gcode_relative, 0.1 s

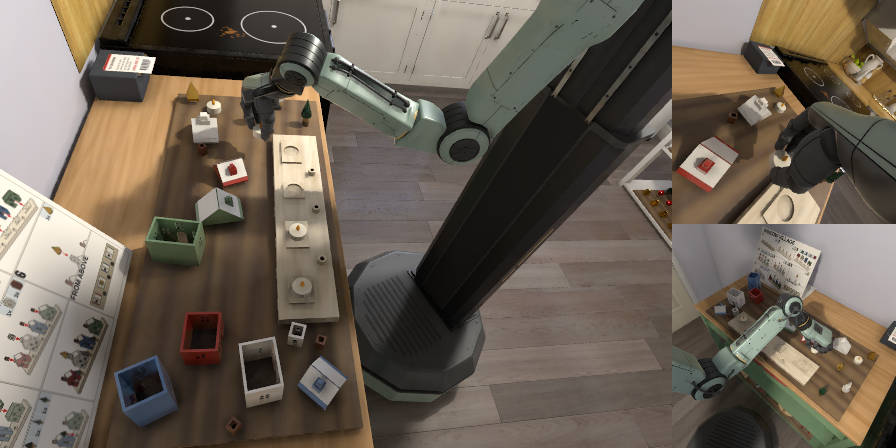R 477 -354 100, 1 0 -100, 5 -100 0, 27, tips 19 30 149, 31 76 150, 8 78 150, -13 51 69. Base. Camera 765 324 695, -41 -47 -78, -86 49 15

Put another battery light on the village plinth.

G91 G1 X-1.2 Y10.7 Z0.8 A-0.1 B-0.1 C2.5 S12.8
